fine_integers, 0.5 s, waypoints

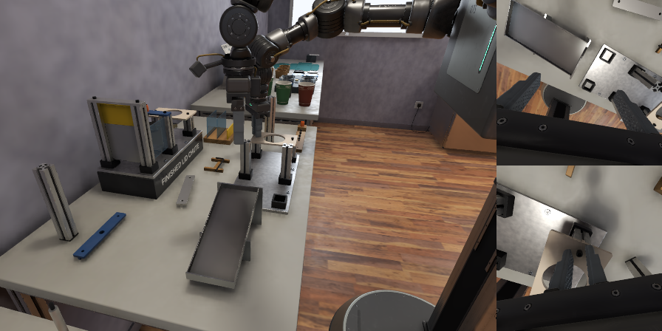R 648 -210 907, 0 0 -100, 64 -77 0, 20. L 586 165 1067, 0 0 -100, 30 -95 0, 110. Base. Camera 385 748 1301, 26 -84 -47, -95 -30 1
64797,-21014,90748,29498,10750,-29,1974,58552,16476,106689,-31030,-4824,74,11000,0,0,0

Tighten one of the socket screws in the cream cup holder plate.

64788,-21036,90772,18995,24976,0,1974,58547,16487,106686,-31064,-4817,-43,11000,-5,0,1
